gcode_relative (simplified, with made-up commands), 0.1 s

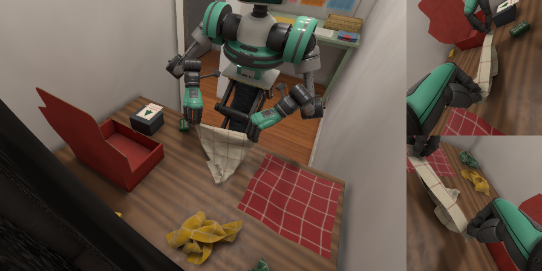R 500 -33 144, 9 7 -99, 79 60 11, 0, tips 16 41 125, 21 49 125, 4 49 126, -13 47 122, -27 49 110. L 455 193 146, 8 -8 -99, -64 76 -12, 0, tips 15 -37 126, 22 -50 125, 4 -52 127, -12 -47 122, -28 -49 109. Base. Camera 1049 300 694, -62 -34 -70, -51 86 4

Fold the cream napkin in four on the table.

T1 G91 G1 X6.5 Y-3.6 Z7.9 A0.2 B-0.4 C0.7 S0.0
T2 G91 G1 X-3.6 Y-6.0 Z7.2 A-0.7 B-0.4 C2.1 S0.1
